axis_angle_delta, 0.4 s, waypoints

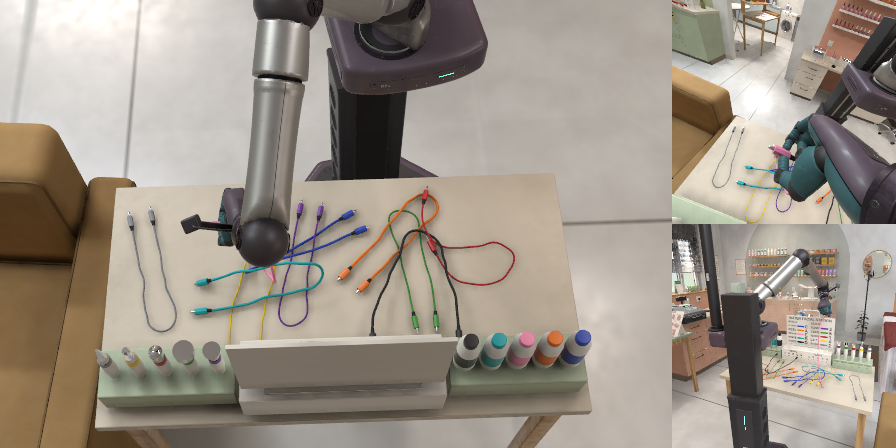R 393 -382 1204, -8 -36 -93, -98 22 0, 1, tips 17 35 105, 19 57 107, 7 45 63, -10 42 56, -22 42 51. Base. Camera 1097 -319 2581, -44 8 -90, 22 98 -1

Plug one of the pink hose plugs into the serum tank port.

position: 5.2 3.3 11.8; rotation: 0.01 0.00 1.00 11.2; gripper: 0.0; thumb: 0.3 1.8 -1.0; index: 0.4 -1.8 -1.2; middle: 0.0 0.0 0.0; ring: 0.0 -0.1 0.1; little: 0.1 0.0 0.1
base: 0.0 0.0 0.0
